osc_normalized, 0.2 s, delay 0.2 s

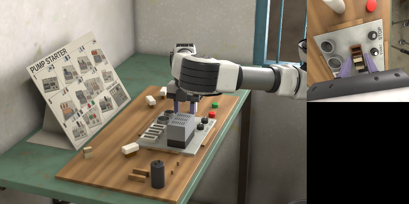R 666 -29 52, 0 0 -100, -99 -16 0, 40. Camera -35 1311 791, 48 -78 -41, -86 -51 -3

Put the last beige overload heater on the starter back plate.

[0.083, 0.158, 0.205, 0.000, 0.000, 0.096, 0.28]
